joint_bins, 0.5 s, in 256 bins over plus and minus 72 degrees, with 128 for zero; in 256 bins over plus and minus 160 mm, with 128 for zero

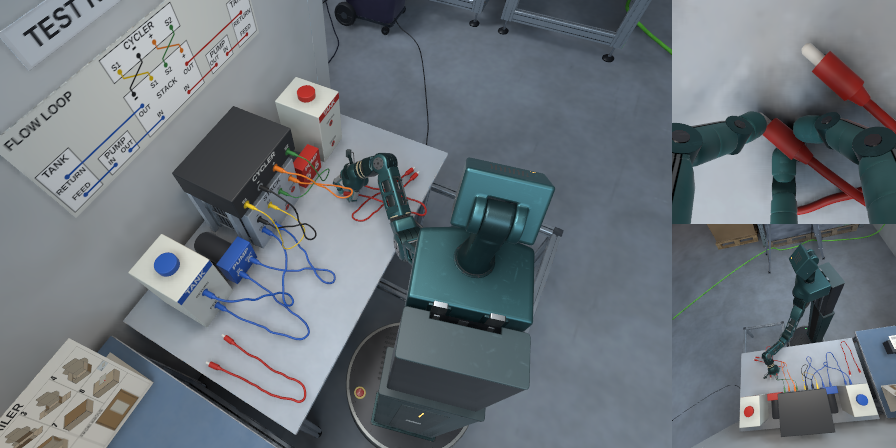R joints -30 33 82 45 -82 129, 490 359 837, 1 25 -97, -2 -97 -25, 21, tips 0 -24 152, 15 9 152, -13 8 152. Torso joints 595. Base. Camera -310 115 2055, 47 18 -86, 25 -97 -6

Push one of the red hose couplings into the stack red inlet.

141 114 132 167 143 105 9 128 128 128 129 128 128 128 128 128 128 128 128 128
